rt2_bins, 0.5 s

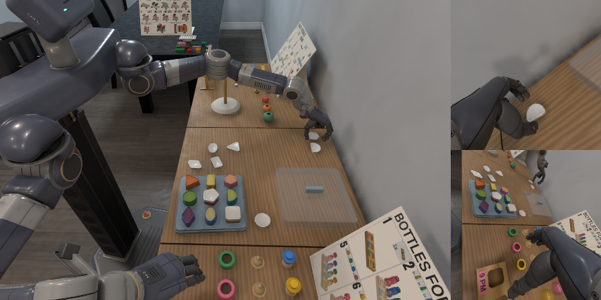R 400 -360 213, 0 0 -100, 50 86 0, 96, tips 15 -12 123, 21 106 124, 4 106 125, -13 107 122, -28 104 102. L 730 342 79, 2 -1 -100, -99 -14 -2, 50, tips 15 -15 124, 24 -79 125, 6 -79 126, -9 -40 66, -21 -39 59. Camera 564 -514 759, -17 71 -68, 97 22 -2

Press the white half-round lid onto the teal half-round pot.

0 128 128 128 128 128 128 0 128 128 128 128 128 128 128 128 128 128 128 128 128 128 128 139 140 85 128 129 126 124 128 128 128 128 128 128 128 128 128 128 128 128 128 128 128
